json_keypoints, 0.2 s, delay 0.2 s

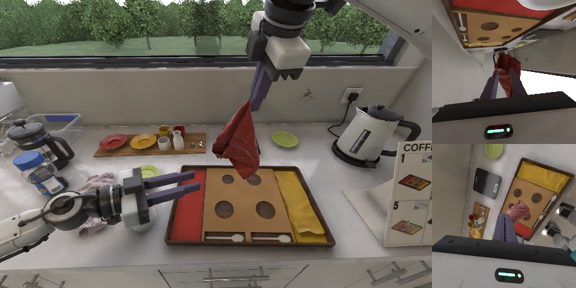R 525 -115 350, 34 5 -94, -93 -16 -34, 2. L 446 42 173, 38 -91 -18, 92 39 0, 32. Base. Head -3 39. Camera 155 -4 532, 78 -4 -63, -5 -100 0
{"right": {"points": [484.3, -120.3, 463.0, 534.9, -112.9, 353.9, 515.0, -116.3, 346.6]}, "left": {"points": [400.1, 151.0, 194.4, 469.8, 52.3, 172.8, 422.4, 32.2, 172.9]}, "base": [0.0, 0.0, 0.000], "head": [-0.053, 0.680]}

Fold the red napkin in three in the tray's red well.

{"right": {"points": [484.5, -120.4, 462.8, 534.4, -113.1, 353.5, 515.7, -116.3, 346.6]}, "left": {"points": [446.6, 138.4, 206.5, 500.1, 30.6, 184.1, 453.3, 18.3, 183.9]}, "base": [0.1, -0.1, 0.000]}
